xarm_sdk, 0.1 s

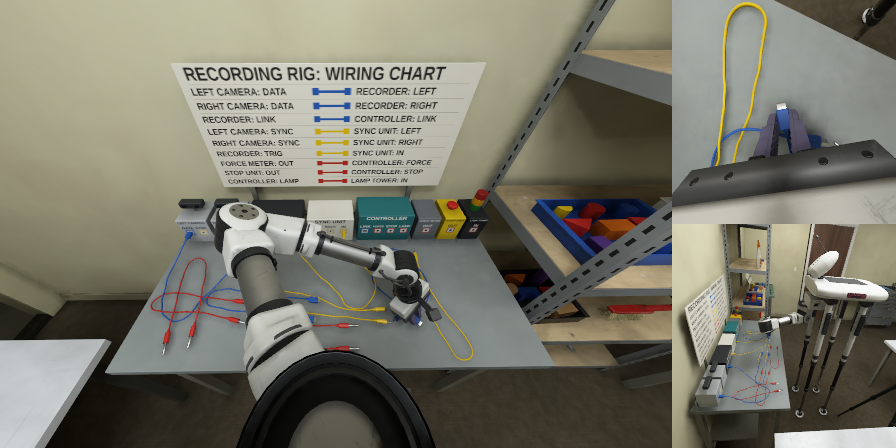R 511 -228 19, -14 -33 -93, -68 72 -15, 16. Base. Head 0 46. Camera 251 0 672, 70 0 -72, 0 -100 0
arm.set_servo_cartesian([510.7, -228.4, 18.7, -170.8, -18.8, -139.8])
arm.set_gripper_position(122)
base.move(0.0, 0.0, 0.0)
head.move(0.0, 45.7)

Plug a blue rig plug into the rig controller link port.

arm.set_servo_cartesian([512.2, -227.9, 28.2, -170.8, -18.8, -139.8])
arm.set_gripper_position(0)
base.move(0.1, 0.0, 0.0)
head.move(0.1, 45.7)
